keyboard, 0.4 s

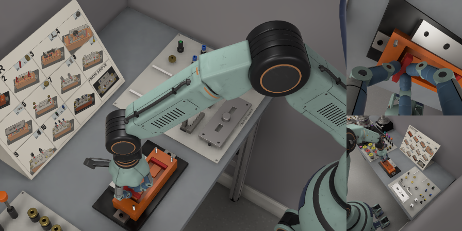R -99 1069 544, 1 100 0, 56 -1 83, 8, tips 0 -14 147, 8 7 145, -8 7 144. Base. Camera 1153, 0 81 58, 100 0 0

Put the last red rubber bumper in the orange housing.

> a1 f9 s2 q1 x8
